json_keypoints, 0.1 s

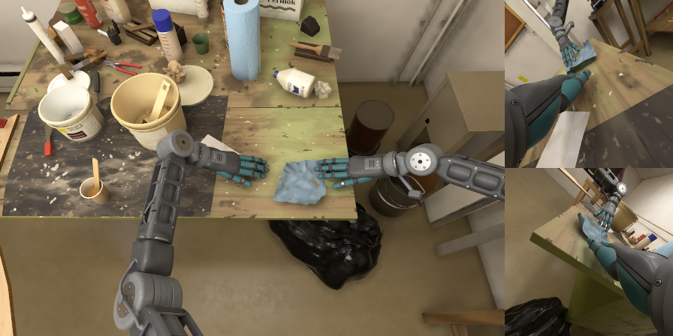R 567 -20 767, 13 17 -98, 12 98 18, 30, tips 55 104 75, 26 144 97, 5 154 101, -18 145 97. L 579 323 777, 10 -12 -99, 1 99 -12, 27, tips 56 -104 74, 26 -141 99, 5 -151 103, -18 -145 97. Base. Camera 193 232 1587, 46 4 -89, 1 -100 -4
{"right": {"points": [551.7, -40.7, 884.8, 563.9, -44.8, 762.9, 569.8, 3.8, 772.1], "thumb": [55.4, 103.8, 74.7], "index": [26.2, 143.5, 97.2], "middle": [4.6, 153.9, 101.3], "ring": [-17.7, 145.2, 97.4]}, "left": {"points": [566.8, 337.4, 895.1, 578.8, 346.7, 773.8, 578.2, 300.0, 779.2], "thumb": [55.8, -104.0, 74.2], "index": [26.3, -140.8, 99.4], "middle": [4.7, -151.3, 102.7], "ring": [-17.8, -145.0, 97.1]}, "base": [0.0, 0.0, 0.000]}

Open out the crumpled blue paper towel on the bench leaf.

{"right": {"points": [548.0, -35.5, 867.1, 557.8, -42.9, 746.5, 562.0, -8.8, 749.7], "index": [25.2, 131.5, 109.1], "middle": [6.6, 130.0, 121.2], "ring": [-17.7, 144.6, 98.0]}, "left": {"points": [564.7, 332.4, 923.5, 576.1, 342.8, 802.7, 575.6, 301.2, 806.2], "thumb": [55.7, -104.1, 74.5], "index": [26.8, -135.8, 104.2], "middle": [5.7, -144.3, 109.7], "ring": [-17.7, -144.1, 97.5]}}
